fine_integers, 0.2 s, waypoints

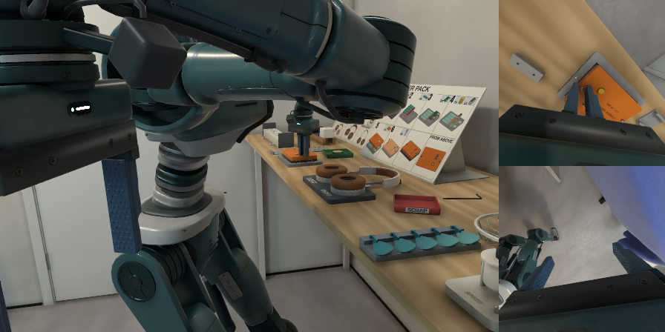R 164 -571 1075, 0 0 -100, 0 -100 0, 110. L 135 614 895, 0 1 -100, -82 57 0, 13. Base. Camera 340 -756 1200, -28 93 -24, 96 28 -4
16362,-57109,107498,31415,0,0,11000,13515,61380,89530,-14477,27791,140,1275,0,0,0

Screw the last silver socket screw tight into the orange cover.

16365,-57106,107519,31416,0,0,11000,13511,61397,89532,-16675,26540,150,1275,0,1,0
